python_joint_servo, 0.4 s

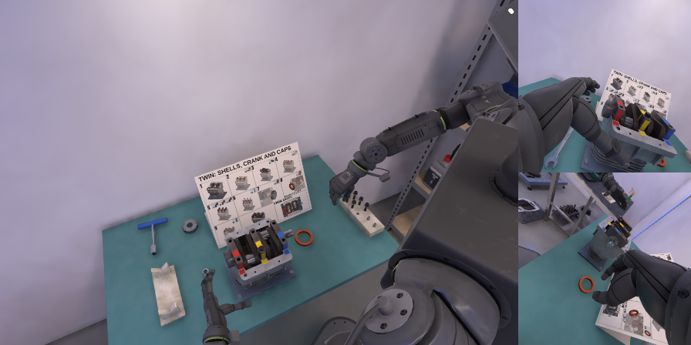R joints 27 75 -68 117 81 -29 -37, 343 -236 223, 0 1 -100, 39 92 1, 14, tips 12 21 105, 12 58 105, 6 37 62, -8 34 55, -18 33 50. L joints 37 63 -97 89 56 42 67, 416 205 227, 13 -92 -36, -98 -7 -20, 81, tips 12 25 95, 18 -104 95, 3 -104 96, -10 -104 93, -24 -101 75. Torso joints 936. Base. Camera 138 363 976, 48 -50 -72, -75 -66 -4
right.servo_j([0.467, 1.311, -1.192, 2.045, 1.413, -0.508, -0.654])
right.gripper.move(0.014)
right.move_thumb(0.012, 0.021, 0.105)
right.move_index(0.012, 0.058, 0.105)
right.move_middle(0.006, 0.037, 0.062)
right.move_ring(-0.008, 0.034, 0.055)
right.move_little(-0.018, 0.033, 0.050)
left.servo_j([0.640, 1.092, -1.700, 1.558, 0.979, 0.741, 1.164])
left.gripper.move(0.081)
left.move_thumb(0.012, 0.025, 0.095)
left.move_index(0.018, -0.104, 0.095)
left.move_middle(0.003, -0.104, 0.096)
left.move_ring(-0.010, -0.104, 0.093)
left.move_little(-0.024, -0.101, 0.075)
torso.move(0.936)
base.move(0.000, 0.000, 0.000)

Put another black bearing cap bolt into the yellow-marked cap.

right.servo_j([0.303, 1.413, -1.160, 1.843, 2.019, -0.427, -1.373])
right.move_thumb(0.012, 0.021, 0.104)
right.move_little(-0.017, 0.033, 0.050)
left.move_thumb(0.013, 0.026, 0.094)
left.move_middle(0.004, -0.105, 0.096)
left.move_little(-0.024, -0.100, 0.076)
